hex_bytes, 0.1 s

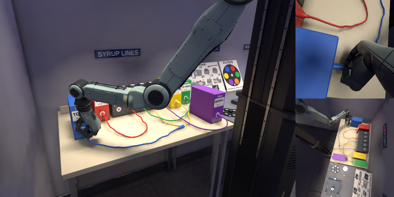R -324 470 801, -58 81 9, 81 57 12, 0, tips 18 44 129, 25 65 131, 8 54 75, -14 52 67. Base. Camera 1364, 0 33 94, 100 1 0

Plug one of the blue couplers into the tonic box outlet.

7F8805803800800800FFF7F57CE8187F382E81A8007F981B8007F381B800800800
